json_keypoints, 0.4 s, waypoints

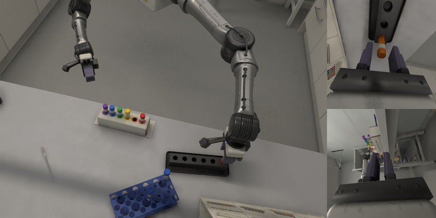R 464 173 -2, 40 92 -1, 0 -1 -100, 13. L 327 834 105, 0 0 -100, -70 -71 0, 38. Base. Camera 818 959 937, -43 -39 -81, -75 66 8
{"right": {"points": [415.7, 62.6, -1.4, 463.7, 172.7, 14.2, 463.7, 172.5, -18.6]}, "left": {"points": [327.3, 833.1, 225.4, 307.0, 813.2, 105.3, 347.6, 854.1, 105.5]}, "base": [0.0, 0.0, 0.000]}

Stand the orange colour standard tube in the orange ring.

{"right": {"points": [415.8, 62.5, -1.4, 463.8, 172.6, 14.2, 463.7, 172.3, -18.6]}, "left": {"points": [326.0, 831.6, 202.5, 307.7, 813.9, 82.4, 344.3, 850.8, 82.6]}}
